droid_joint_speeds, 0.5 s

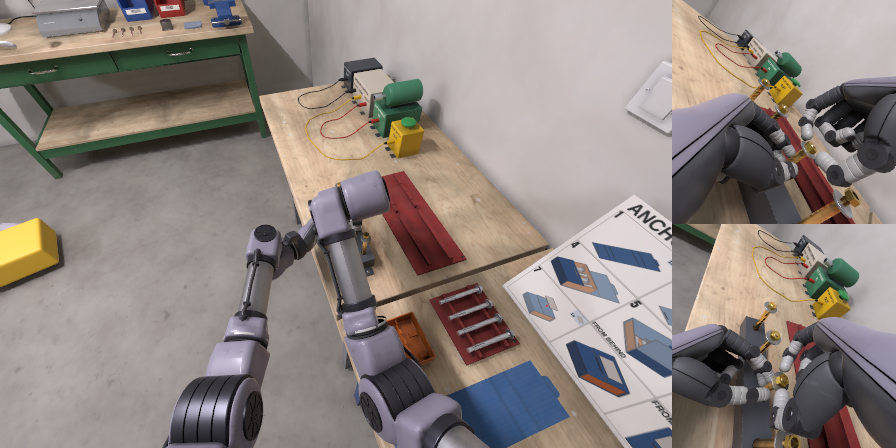R joints 41 -16 79 -31 -87 25, 656 -194 897, 0 0 -100, 90 -43 0, 10, tips 16 29 108, 22 64 110, 5 44 74, -11 40 66, -27 38 59. L joints 53 -19 32 72 -51 -4, 663 -182 870, -24 -96 -16, -97 25 0, 4, tips 15 -37 124, 21 -57 125, 5 -56 125, -12 -41 61, -27 -39 55. Torso joints 350. Base. Head -16 52. Camera 233 -20 1457, 60 -17 -78, -27 -96 0

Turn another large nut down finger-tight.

[0.12, 0.45, 0.07, 1.57, -0.23, -1.61, 0.89, 0.000, 0.000, 0.000, 0.000, 0.000, 0.000, 0.000, 0.000, 0.000, 0.000, 0.000, 0.000, 0.000, 0.000, 0.000, 0.00, 0.00, 0.01, 0.00, 0.00, 0.00, 1.00, 0.000, 0.000, 0.000, 0.000, 0.000, 0.000, 0.000, 0.000, 0.000, 0.000, 0.000, 0.000, 0.000, 0.000, 0.000, 0.000, 0.000, 0.000, 0.000, 0.00, 0.00]
